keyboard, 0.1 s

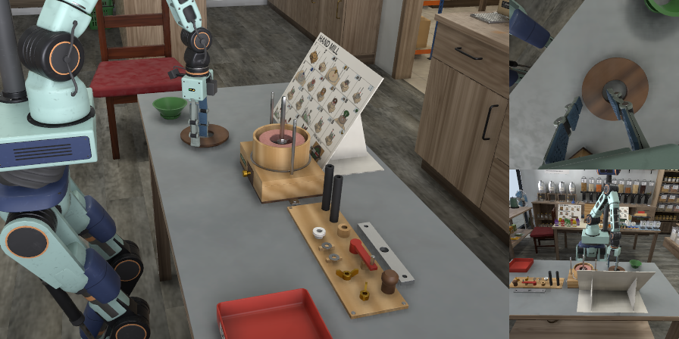R -144 688 1422, 0 100 -1, 25 1 97, 58. Base. Camera 1521, 1 49 87, 100 -2 0

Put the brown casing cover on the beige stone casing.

> f1
